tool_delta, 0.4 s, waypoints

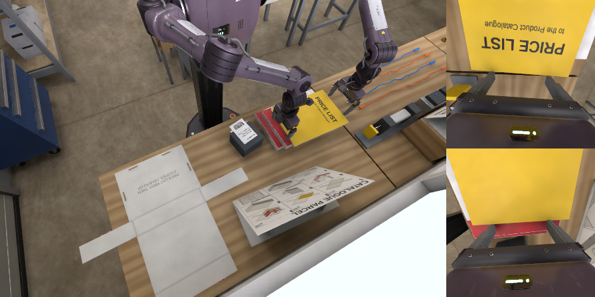R 266 805 466, 4 100 2, 43 0 -90, 110. L 554 805 597, -4 100 -2, -40 1 92, 110. Base. Camera 908, 0 91 41, 100 -1 0

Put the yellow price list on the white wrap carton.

R499501485500501507500 L499501485499501493500 B500500500
